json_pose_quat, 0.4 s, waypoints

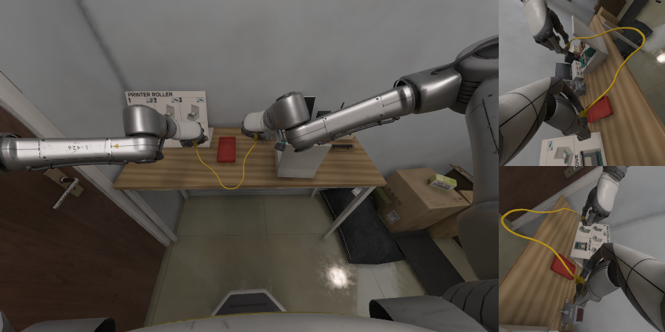R 644 -57 1117, 50 -18 -85, 35 94 0, 2, tips 18 37 122, 19 64 123, 7 48 68, -11 47 61. L 649 181 1090, 50 17 -85, -33 94 0, 2, tips 18 -38 122, 19 -64 123, 7 -49 68, -11 -47 60. Base. Head -3 48. Camera 135 -3 1525, 66 -4 -75, -5 -100 0
{"right": {"position": [0.644, -0.057, 1.117], "rotation": [0.272, 0.171, 0.946, -0.047], "gripper": 0.002, "thumb": [0.018, 0.037, 0.122], "index": [0.019, 0.064, 0.123], "middle": [0.007, 0.048, 0.068], "ring": [-0.011, 0.047, 0.061]}, "left": {"position": [0.649, 0.181, 1.090], "rotation": [0.271, -0.160, 0.948, 0.044], "gripper": 0.002, "thumb": [0.018, -0.038, 0.122], "index": [0.019, -0.064, 0.123], "middle": [0.007, -0.049, 0.068], "ring": [-0.011, -0.047, 0.060]}, "base": [0.000, 0.000, 0.000], "head": [-0.052, 0.838]}

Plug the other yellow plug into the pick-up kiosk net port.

{"right": {"position": [0.639, -0.071, 1.128], "rotation": [0.275, 0.069, 0.959, -0.017], "gripper": 0.000, "thumb": [0.018, 0.055, 0.115], "index": [0.022, 0.048, 0.115]}, "left": {"position": [0.639, 0.153, 1.122], "rotation": [0.274, -0.058, 0.960, 0.016], "gripper": 0.000, "thumb": [0.019, -0.054, 0.115], "index": [0.022, -0.049, 0.116], "middle": [0.007, -0.048, 0.068]}}
